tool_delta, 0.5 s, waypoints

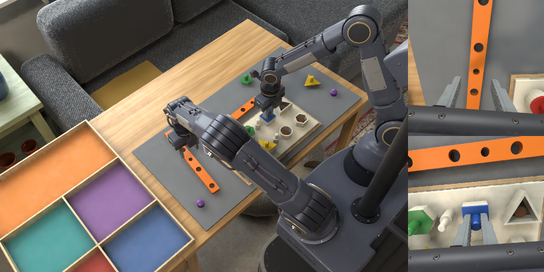R 155 1168 937, 0 100 0, 76 0 65, 15. L -137 1152 775, 1 100 0, 82 -1 57, 50. Base. Camera 1233, -6 81 59, 100 7 0

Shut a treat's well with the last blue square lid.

R500500501500500500515 L500500500 B500500500
